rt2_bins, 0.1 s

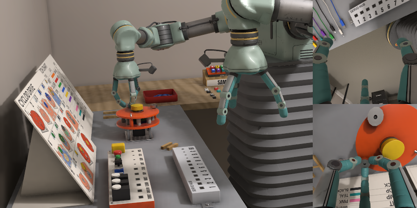R 552 -126 102, 0 0 -100, 74 67 0, 18, tips 0 -17 146, 15 9 145, -14 8 145. L 378 509 209, 0 0 -100, 0 -100 0, 142, tips 0 82 147, 71 -41 147, -71 -41 147. Base. Camera 781 1525 494, -19 -95 -23, -98 21 -6

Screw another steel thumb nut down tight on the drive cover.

0 128 128 130 128 128 128 250 128 123 131 134 132 133 122 133 134 128 128 128 128 128 128 0 128 128 128 128 128 128 128 128 128 128 128 128
